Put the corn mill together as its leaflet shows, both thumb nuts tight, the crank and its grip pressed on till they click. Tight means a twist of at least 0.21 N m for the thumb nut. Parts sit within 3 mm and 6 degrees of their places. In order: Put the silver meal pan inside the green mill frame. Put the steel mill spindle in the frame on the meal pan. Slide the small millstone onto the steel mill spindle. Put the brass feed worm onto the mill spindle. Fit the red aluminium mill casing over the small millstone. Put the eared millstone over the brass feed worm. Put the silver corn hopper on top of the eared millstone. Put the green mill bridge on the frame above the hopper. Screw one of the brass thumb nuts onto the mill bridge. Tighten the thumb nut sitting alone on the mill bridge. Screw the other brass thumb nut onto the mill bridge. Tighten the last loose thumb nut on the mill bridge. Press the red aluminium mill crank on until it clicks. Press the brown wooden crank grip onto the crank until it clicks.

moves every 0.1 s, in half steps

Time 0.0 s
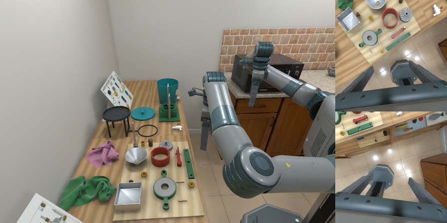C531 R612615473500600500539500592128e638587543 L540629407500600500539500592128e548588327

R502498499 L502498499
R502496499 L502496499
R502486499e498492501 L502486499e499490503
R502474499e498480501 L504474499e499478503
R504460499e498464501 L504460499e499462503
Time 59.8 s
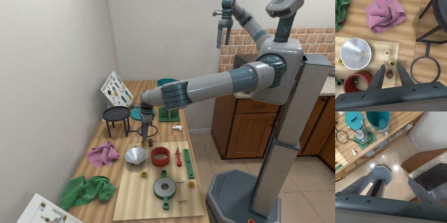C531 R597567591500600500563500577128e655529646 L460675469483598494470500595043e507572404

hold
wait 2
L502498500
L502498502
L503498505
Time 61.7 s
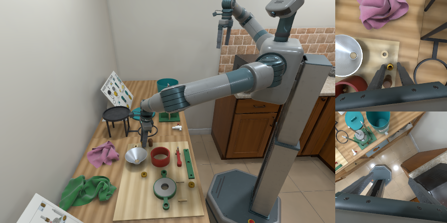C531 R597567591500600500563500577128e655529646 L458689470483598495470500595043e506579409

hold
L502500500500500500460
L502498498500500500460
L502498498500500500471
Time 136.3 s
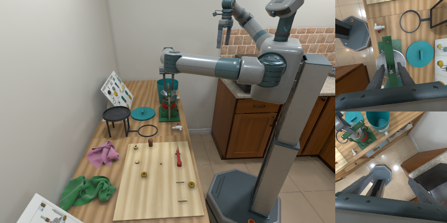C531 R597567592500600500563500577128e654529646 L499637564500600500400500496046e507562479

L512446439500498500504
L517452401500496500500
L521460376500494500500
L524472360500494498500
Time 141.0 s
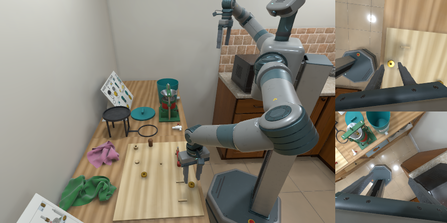C531 R597567591500600500563500577128e654529646 L525680395500600500404500471050e570565339

hold
L502500502
L501512504
L503526507
L503536505
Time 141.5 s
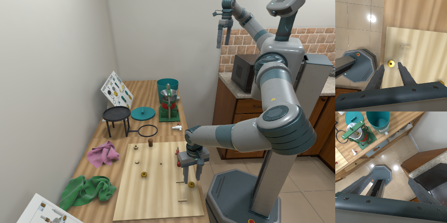C531 R597567591500600500563500577128e654529646 L525682395500600500404500471050e568566340

L504542503
L504538501
L504532501
L504520501
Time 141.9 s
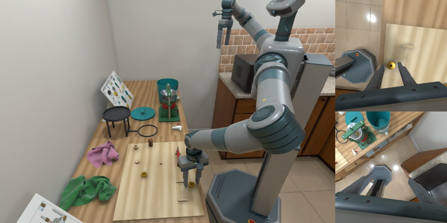C531 R597567591500600500563500577128e654529646 L525688396500600500404500471050e564567342

hold
hold
L502498500500500500460
L502498500500500500460
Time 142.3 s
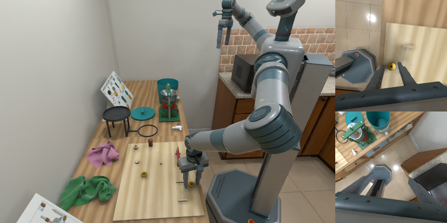C531 R597567591500600500563500577128e654529646 L525690396500600500404500471050e563567342

L502498500500500500460
L502498500500500502490
L502498500500500502490
L502498500500500500490
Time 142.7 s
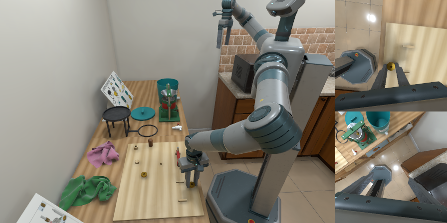C531 R597567591500600500563500577128e654529646 L525690396500600500404500471029e563567342

hold
hold
hold
hold
hold
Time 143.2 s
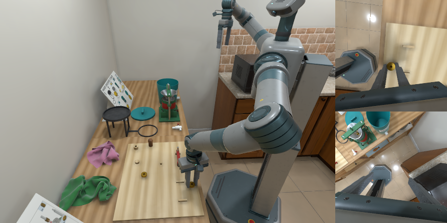C531 R597567591500600500563500577128e654529646 L525690396500600500404500471029e563567342

L502480500
L503464505500498502500
L500446522500494502500e520500491
L497438544500488500500
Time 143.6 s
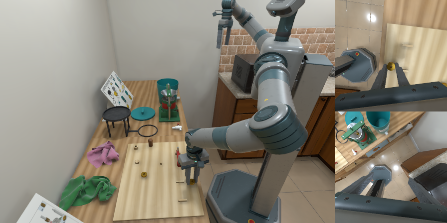C531 R597567591500600500563500577128e654529646 L525684397499600500405499469029e565566341

L490438573500480500500
L485442599500474498500
L480446616500470500500
L479448624500468500500
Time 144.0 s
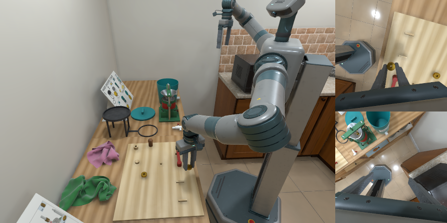C531 R597567591500600500563500577128e654529646 L522675413500600500410500456029e558568344

L479446626500468500500
L482444629500468500500
L484444629500468500500e389502581
L486446633500468500500
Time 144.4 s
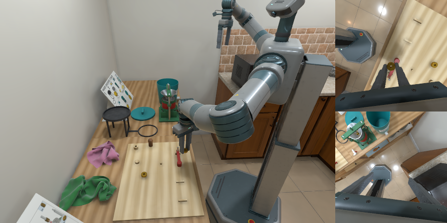C531 R597567591500600501563500577128e654529646 L519667434500600500420500440029e542570355

L484446631500468500500
L484446631500466500500
L486446631500466500500
L488446630500466500500
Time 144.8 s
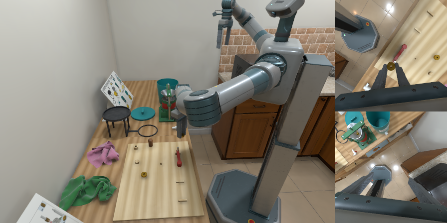C531 R597567591500600500563500577128e654529646 L516658455500600499433500426029e525569371

L488446630502468500500
L486446630502468500500e423478621
L482446629502468500500
L480446629500468500500
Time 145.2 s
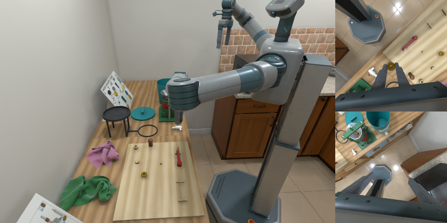C531 R597567591500600500563500577128e654529646 L513650476500600500447500415029e512566390

L480446629500468500500
L482446629502466500500
L486448630502466500500
L486448630502466502500e468472630
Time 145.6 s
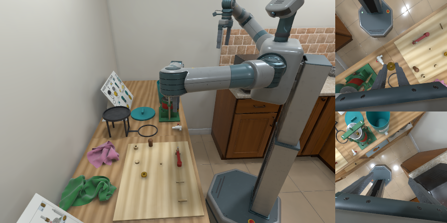C531 R597567591500600500563500577128e654529646 L510641497501600500464500407029e504562411

L486448630502468502500e474470629
L484446631502468502500e482470633
L484446629502468500500e488472630
L482444629502468500500
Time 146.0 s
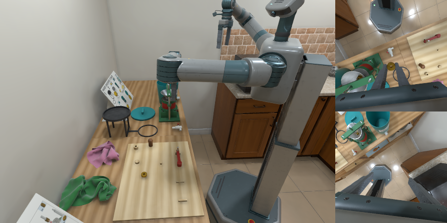C531 R597567591500600500563500577128e654529646 L507633519500600500482500402029e501557432

L482444629502468500500
L483450623502468500500
L487468603500472502500
L490488582502478502500
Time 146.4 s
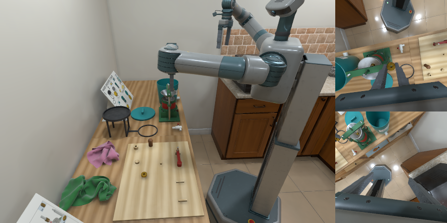C531 R597567592500600500563500577128e655529646 L504626538501600500499500400029e501553451

L494510548
L497524520502494500500
hold
L500512498
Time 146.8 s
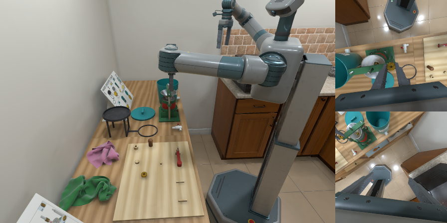C531 R597567592500600500563500577128e655529646 L504629543500600500503500400029e502555457

hold
hold
hold
hold
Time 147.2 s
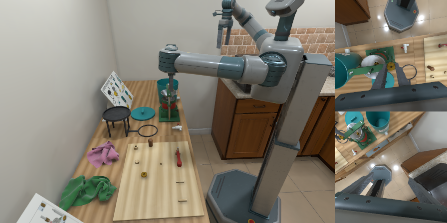C531 R597567592500600500563500577128e655529646 L504630543500600500503500400029e502555457

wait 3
L501498496
L501498494
hold
L501498494
hold
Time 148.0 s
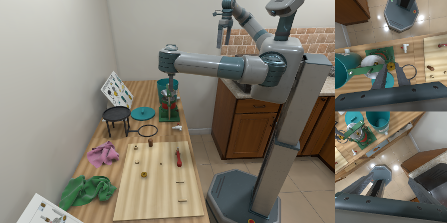C531 R597567592500600500563500577128e655529646 L504630542500600500503500400029e502555457

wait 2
L499500496
L495502495
L491504494
L489504494
